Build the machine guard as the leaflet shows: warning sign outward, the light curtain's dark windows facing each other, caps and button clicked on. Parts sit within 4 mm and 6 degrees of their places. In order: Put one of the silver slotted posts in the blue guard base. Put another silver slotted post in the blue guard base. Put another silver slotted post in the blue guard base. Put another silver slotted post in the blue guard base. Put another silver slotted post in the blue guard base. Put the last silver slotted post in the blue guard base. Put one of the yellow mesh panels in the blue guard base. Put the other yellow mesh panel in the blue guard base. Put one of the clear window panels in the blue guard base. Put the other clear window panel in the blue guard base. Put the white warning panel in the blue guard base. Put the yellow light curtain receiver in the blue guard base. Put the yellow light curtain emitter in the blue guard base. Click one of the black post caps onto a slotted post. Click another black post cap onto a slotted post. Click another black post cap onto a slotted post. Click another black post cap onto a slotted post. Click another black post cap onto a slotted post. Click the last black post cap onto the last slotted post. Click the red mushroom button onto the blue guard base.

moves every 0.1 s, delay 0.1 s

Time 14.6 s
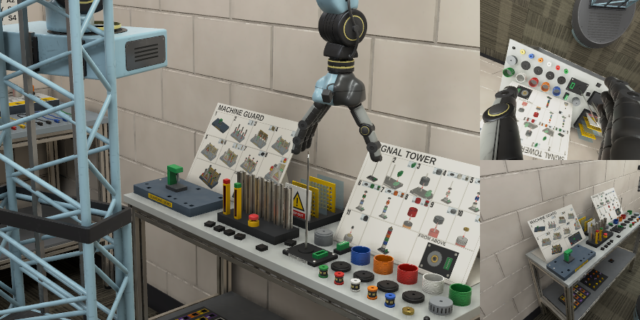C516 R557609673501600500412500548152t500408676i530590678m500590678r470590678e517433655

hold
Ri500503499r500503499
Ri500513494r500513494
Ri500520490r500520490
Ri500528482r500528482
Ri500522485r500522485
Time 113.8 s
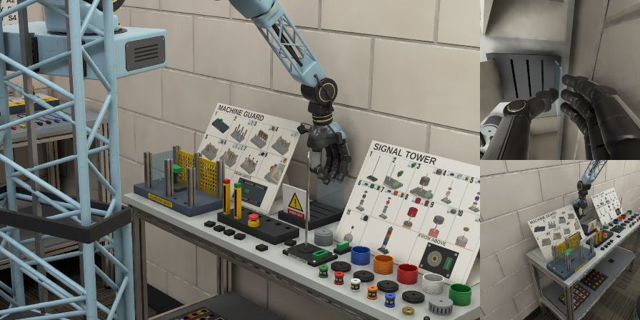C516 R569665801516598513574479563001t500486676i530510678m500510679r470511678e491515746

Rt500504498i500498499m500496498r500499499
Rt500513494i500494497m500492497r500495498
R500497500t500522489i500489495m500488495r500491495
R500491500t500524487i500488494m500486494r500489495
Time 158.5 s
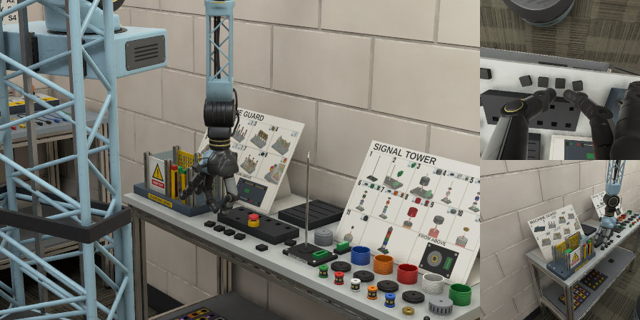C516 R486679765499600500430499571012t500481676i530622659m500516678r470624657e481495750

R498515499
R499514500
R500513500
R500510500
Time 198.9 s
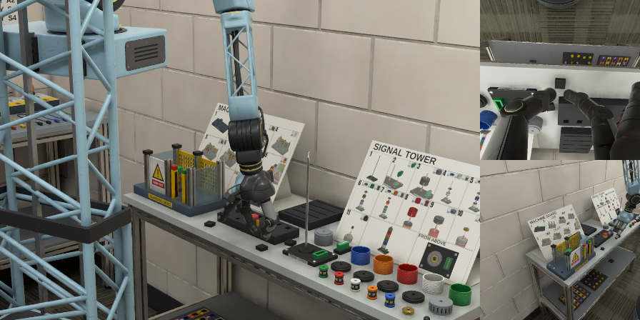C516 R514682728514598513436499577012t500481676i530625657m500517678r470625657e488503748

R500513500
R500510500
R500508500t500502500m500499500
R500504501t500505500m500496500
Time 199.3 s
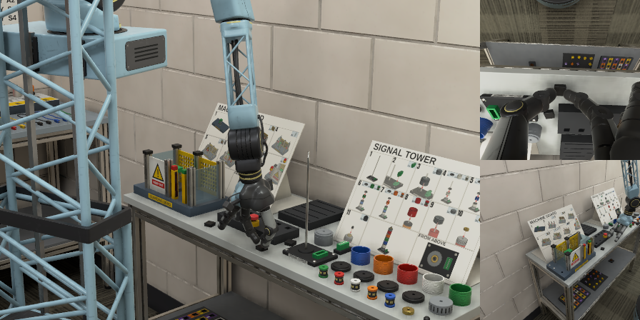C516 R514687728514598513436499577012t500481676i530625657m500517678r470625657e488509748

R499502499
Rt500505500m500496500
R500501499t500505500m500495500
Rt500505500m500499500
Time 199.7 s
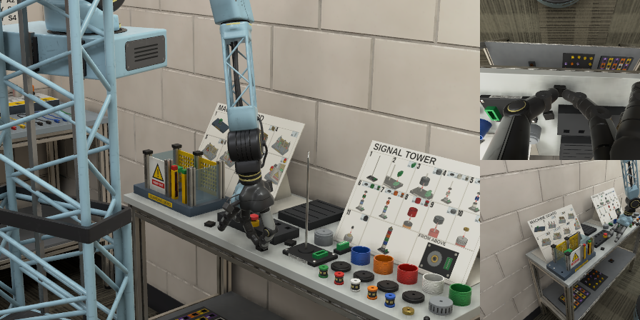C516 R514688728514598513436499577005t500486676i530625657m500514678r470625657e488510748

Rt500501500
Rt500508496i500497503m500486494r500497503
Rt500516491i500493506m500472486r500493506
R500501500t500522488i500493506m500463479r500493506
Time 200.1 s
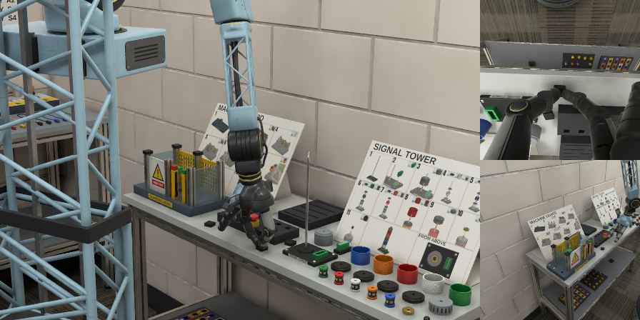C516 R514688728514598513436499577002t500488676i530622659m500514678r470622659e488510748

R500499500i500492506r500492506
R500495500i500492506m500464479r500492506
R500489500t500520489i500492506m500467481r500492506
R500483501t500515492i500492505m500474487r500492505
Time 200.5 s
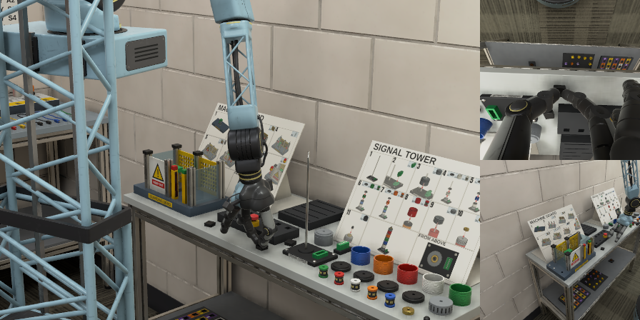C516 R514687728514598513436499577002t500488676i530614666m500513678r470614666e488509748

R497478504t500510495i500492505m500483492r500492505
R493475509i500492505r500492505
R486471519i500492505r500492505
R479469527i500493504r500493504
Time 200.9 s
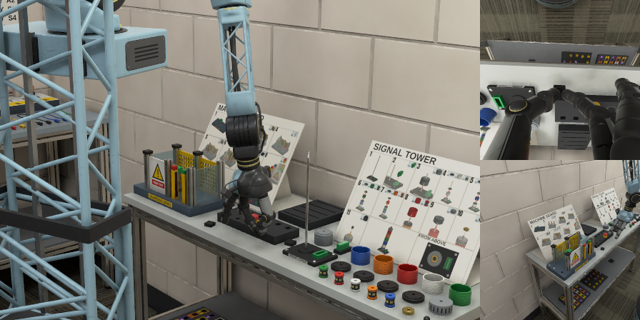C516 R512677731515598513436499577002t500488675i530605672m500513678r470605672e486500749

R471468538500500500500t500511495i500496502m500481491r500496502
R464468546t500513494m500477489
R461467551t500511495i500498501m500481491r500498501
R461467551r500498501
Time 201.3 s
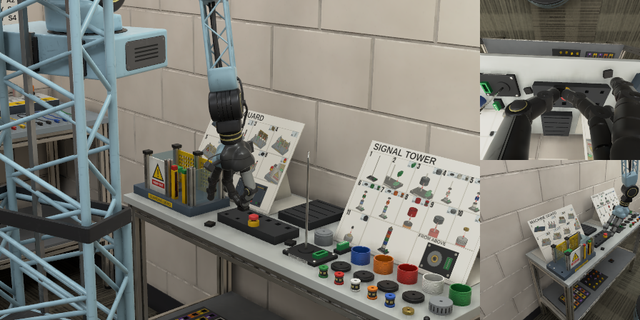C516 R499664748515598514436499577002t500488675i530599675m500513678r470599675e472485753

R461468550500500500500t500510495i500498501m500483492
R461470550
R462473550501500500500
R462476551
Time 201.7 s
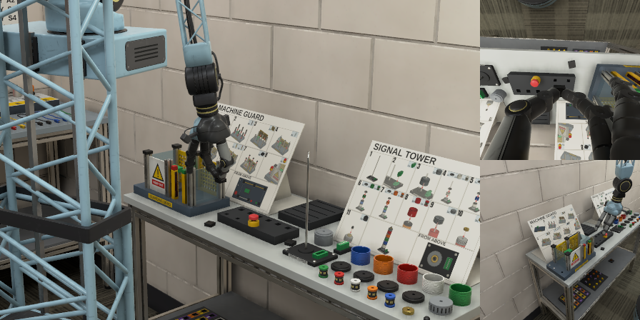C516 R483651769515598514436499577002t500488675i530597676m500513678r470597676e454471755

R461479551
R461481551
R461483550
R461485550
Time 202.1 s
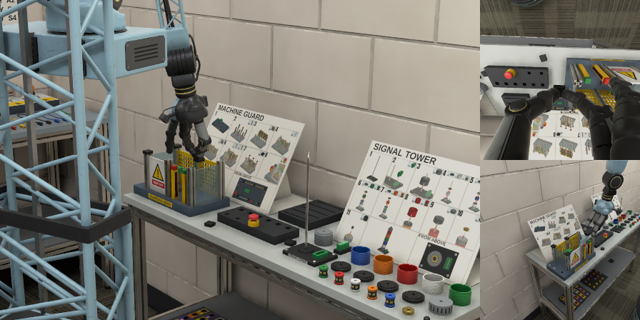C516 R466642790515598514436498577002t500488675i530597676m500513678r470597676e439463755

R462488550
R463491549
R468493543
R474495534501500500500
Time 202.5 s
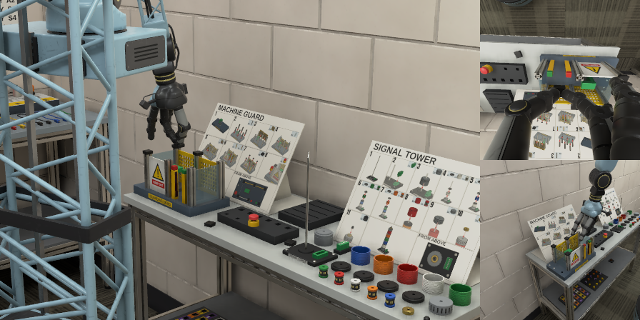C516 R449637813515598514436499577002t500488675i530597676m500513678r470597676e425464757

R483498522
R490501513
R495505505
R499507502
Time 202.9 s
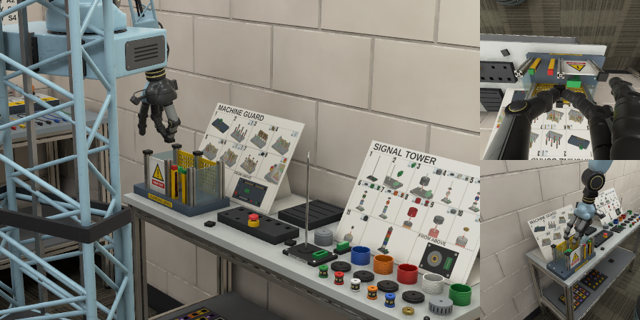C516 R444637819515598514436498577002t500488675i530597676m500513678r470597676e421466758

R501506500
hold
R500500499
hold
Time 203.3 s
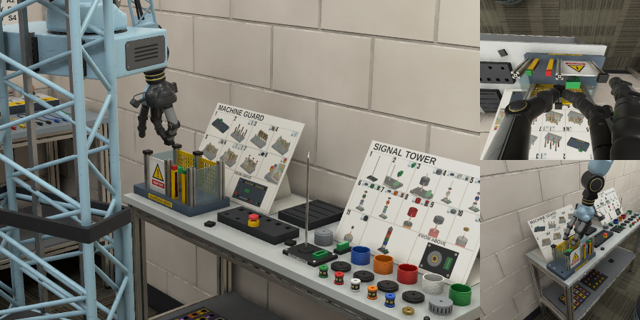C516 R444639820515598515436498577002t500488675i530597676m500513678r470597676e421468758

hold
hold
R500506499
R499512499
R499517499501499499500
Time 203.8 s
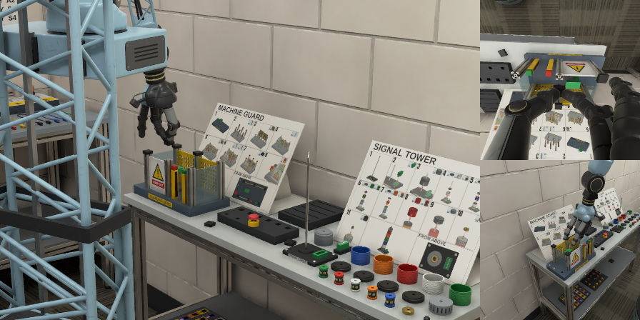C516 R444640819515598515436498577002t500488675i530597676m500513678r470597676e421470759

R499519500
R499518499
R500515499
R500511500
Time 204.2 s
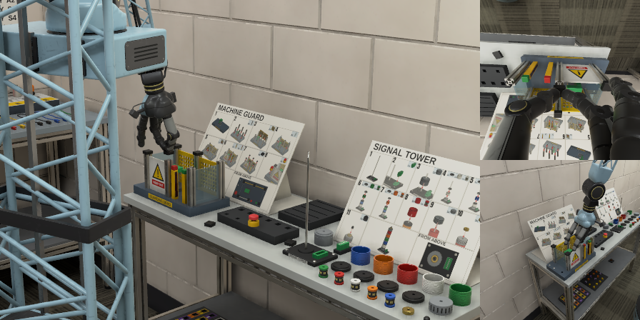C516 R443647819515598516435498576002t500488675i530597676m500513678r470597676e419475761

R500510499
R500507500
R500506500
Rt500512495m500481492
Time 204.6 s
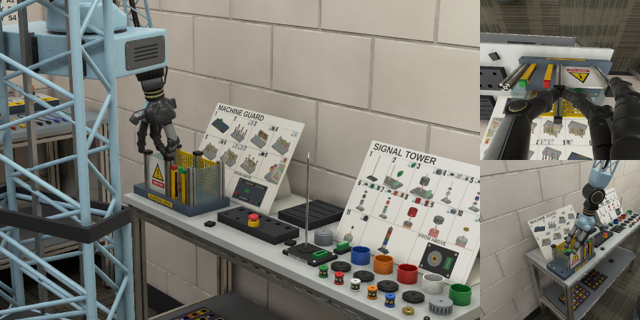C516 R443651819515598516435498576002t500487675i530597676m500513678r470597676e419479762

Rt500514494m500478490
Rt500517492m500475488
R501502500t500516492i500499500m500476488r500499500
Rt500517492m500475487
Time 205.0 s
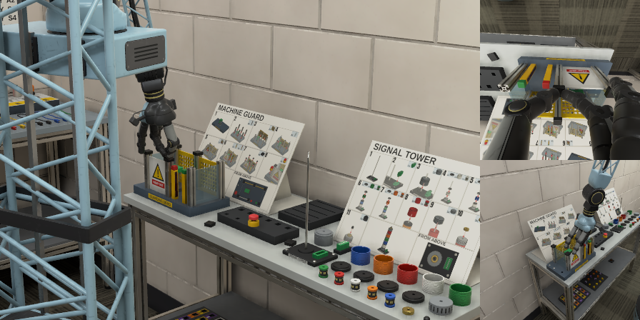C516 R443652819515598516435498576002t500487676i530597676m500512678r470597676e419479762

Rt500519491i500499500m500472485r500499500
R500502500t500522488i500498500m500467481r500498500
R500504500t500524488m500465480
R500507500
R501509500
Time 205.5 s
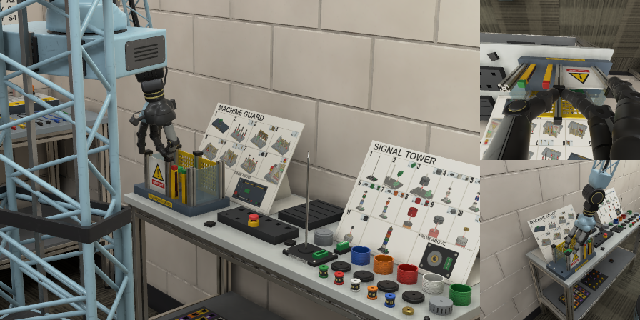C516 R443652819515598516435498576002t500487675i530594676m500512678r470594676e419479762

R501510499
R501511499
R501512499
R501512499
hold
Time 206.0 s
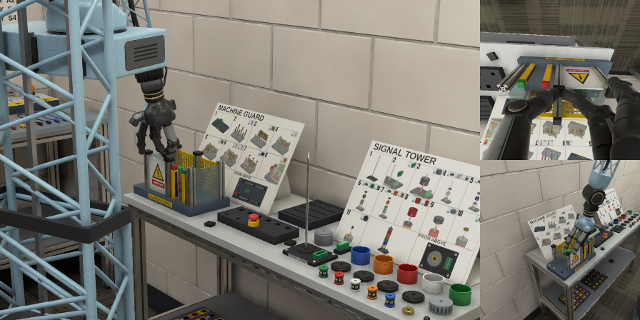C516 R443652819516597516435498576002t500487675i530594676m500512678r470594676e418480762

hold
R501509499
R501507499t500523488i500501500m500466480r500501500
R501504499t500516492i500508496m500475487r500508497
R501502499t500502498i500520489m500493496r500516491
R501501500t500492500i500523486m500506500r500522487
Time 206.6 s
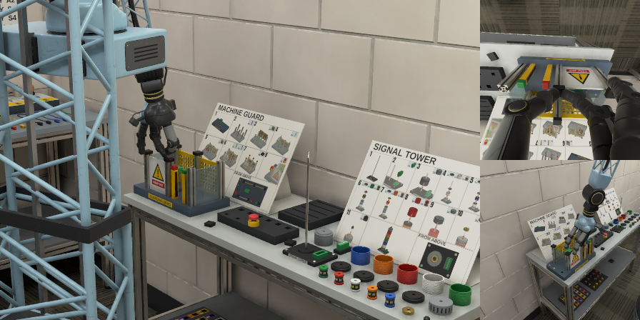C516 R443652819516597516435498576002t500487675i530596675m500512678r470597675e418480762

R501500500t500490501i500520487m500508501r500520487
Rt500490501i500514490m500510501r500514490
R500499500t500491501m500505501r500508493
R500495500t500496500
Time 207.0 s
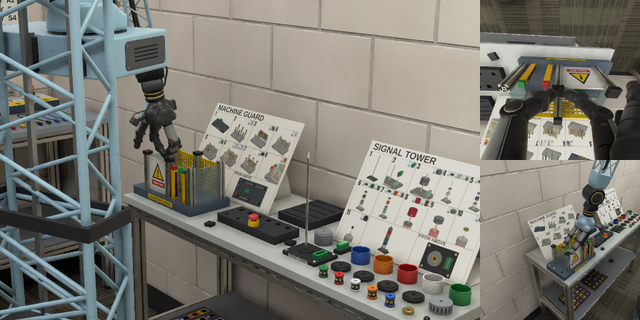C516 R443652819515598516435498576016t500480676i530621660m500519678r470620661e419479762

R500490500t500502500m500498500r500503497
R502488497500497500500t500503499m500496499r500501499
R504487495499494500500t500510497i500497502m500485495r500496503
R508488490498488501500t500502500i500500499m500498500r500501500
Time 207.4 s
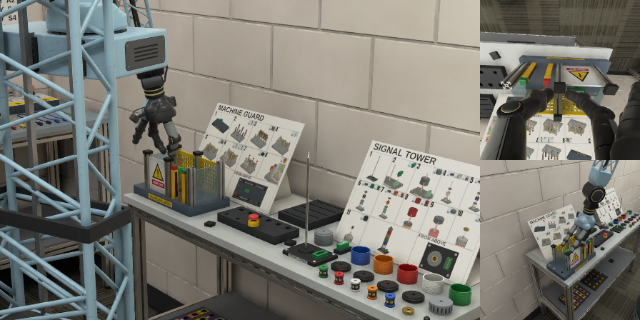C516 R443649819515598516434498575018t500478676i530624657m500519678r470624657e419476761

R512489486498481502500t500503499i500500499m500497499r500501500
R517491480497474502500t500509497i500496503m500488495r500496503
R519493476496469503500t500498501i500502499m500503501r500500499
R521497473496466503500t500503499i500500501m500496499r500499501
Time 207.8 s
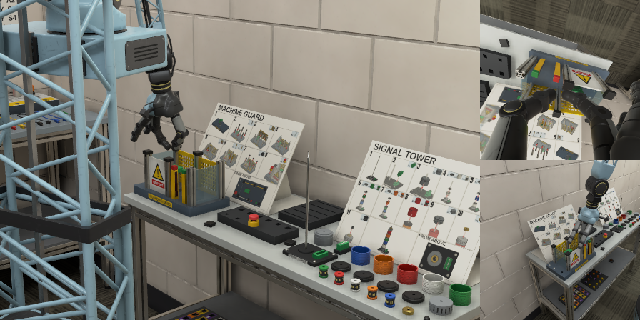C516 R448644813510598516417499556005t500483674i530623658m500511675r470624658e432470759

R524501471496465502500t500496502i500503498m500510504r500505496
R527506466495464502500i500501499
R531512461495462501500t500497502r500504496
R534521457495460501500
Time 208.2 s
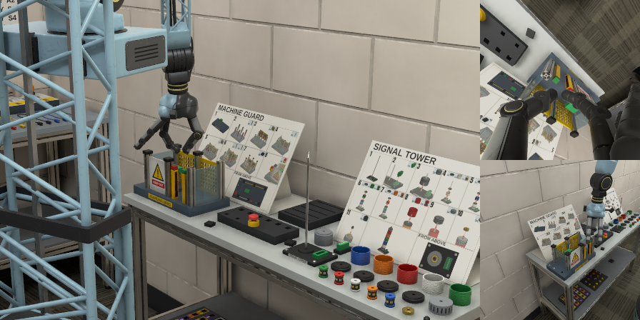C516 R457644801501599513400500508008t500483675i530624658m500514677r470622659e459467752

R532532459495459500500e558529484
R528540464495460499500r500504496e545535489
R523545470496462498500r500503497e531542496
R519545475497467498500e519540500
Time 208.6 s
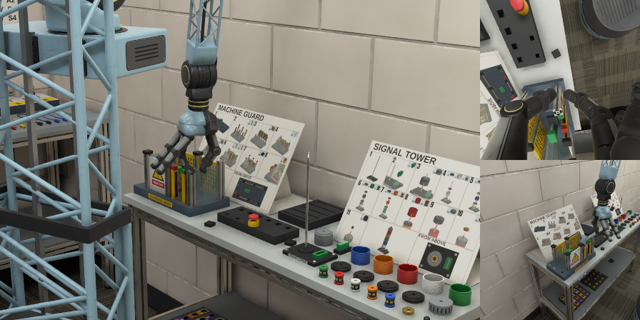C516 R470656784496600505413499451013t500481676i530625657m500517678r470621660e482478746

R515542479497474498500
R511535485498481498500r500503497
R507525491499487498500
R504515495500493499500r500503497
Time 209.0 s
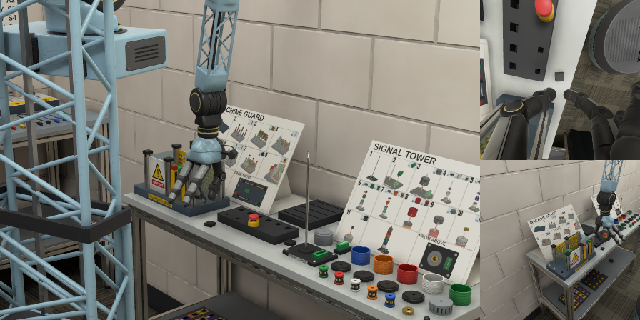C516 R477675775499600499441498419013t500481676i530625657m500517678r470619662e488496746

Rr500503497
R501501499r500503497
Rr500507494
hold
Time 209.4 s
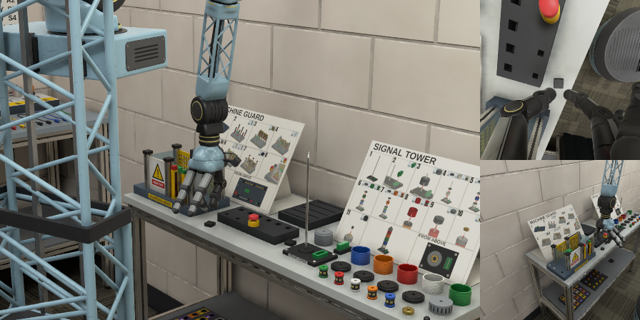C516 R478678774499600499444499417013t500481676i530625657m500517678r470617663e488497747

R500502500r500507494
R501506501500499500500
R502511501
R502515501
